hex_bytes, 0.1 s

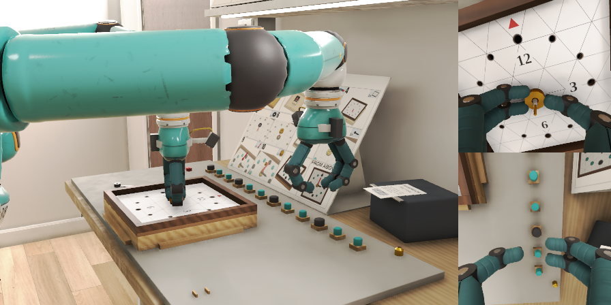R 154 254 809, 0 100 1, 89 -1 46, 26, tips 0 -22 130, 12 21 131, -12 21 131. L -102 294 872, 0 100 0, 15 0 -99, 17, tips 0 20 129, 12 -14 131, -12 -15 130. Base. Camera 337, 0 22 97, 100 1 0

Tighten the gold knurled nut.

800800800800800800C9F8008008008008008008008008008008008007FF800888FEC80080F80D8008008008007FA80F800800800
